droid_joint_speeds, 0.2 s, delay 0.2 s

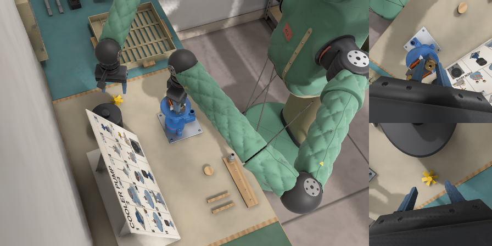R joints 114 22 -121 86 -66 72 -14, 871 -56 75, 0 0 -100, 92 -38 0, 68. L joints 94 45 -76 114 99 -105 -160, 686 161 190, 0 0 -100, 76 65 0, 29. Torso joints 552. Base. Camera 987 878 1306, -22 -49 -85, -94 34 5

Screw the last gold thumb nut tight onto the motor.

[0.01, 0.00, 0.01, 0.00, 0.01, 0.01, 0.00, 0.38, 0.12, 0.01, -0.13, -0.02, 0.07, 0.07, 1.99, 0.65, -0.012, 0.000, 0.000, 0.00]
